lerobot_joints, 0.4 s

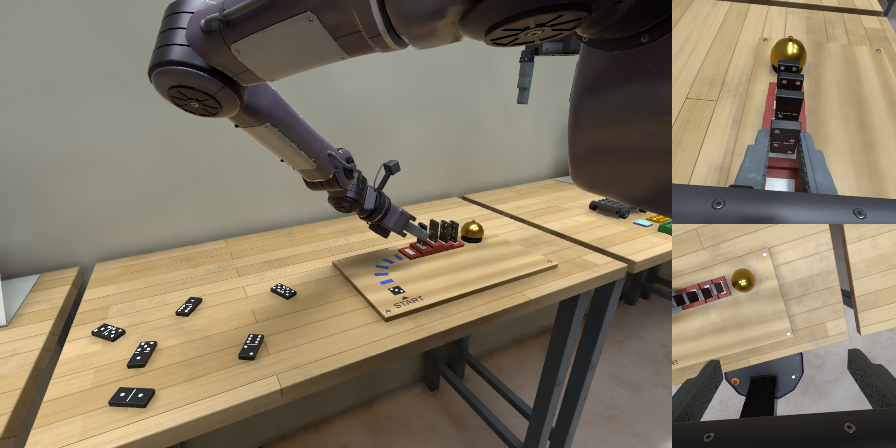R joints 133 34 -117 100 -83 34 149, 481 -174 337, 0 0 -100, 0 -100 0, 110. L joints 77 49 -115 92 -10 23 -121, 516 69 62, 16 -80 -57, -98 -20 0, 24. Torso joints 756. Base. Camera -148 397 379, 91 -19 -38, -22 -98 -2
{"right_j1.pos": 132.9, "right_j2.pos": 34.2, "right_j3.pos": -117.3, "right_j4.pos": 100.0, "right_j5.pos": -83.5, "right_j6.pos": 33.6, "right_j7.pos": 149.2, "right_grip.pos": 100, "left_j1.pos": 76.7, "left_j2.pos": 48.9, "left_j3.pos": -115.0, "left_j4.pos": 91.5, "left_j5.pos": -9.5, "left_j6.pos": 22.9, "left_j7.pos": -121.3, "left_grip.pos": 21, "t1.pos": 756.4, "forward.pos": 0.0, "left.pos": 0.0, "turn_left.pos": 0.0}

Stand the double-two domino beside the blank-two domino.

{"right_j1.pos": 132.9, "right_j2.pos": 34.2, "right_j3.pos": -117.3, "right_j4.pos": 99.9, "right_j5.pos": -83.5, "right_j6.pos": 33.6, "right_j7.pos": 149.2, "right_grip.pos": 100, "left_j1.pos": 76.1, "left_j2.pos": 48.7, "left_j3.pos": -115.1, "left_j4.pos": 91.1, "left_j5.pos": -9.1, "left_j6.pos": 22.8, "left_j7.pos": -121.7, "left_grip.pos": 19, "t1.pos": 756.4, "forward.pos": 0.1, "left.pos": -0.1, "turn_left.pos": 0.0}
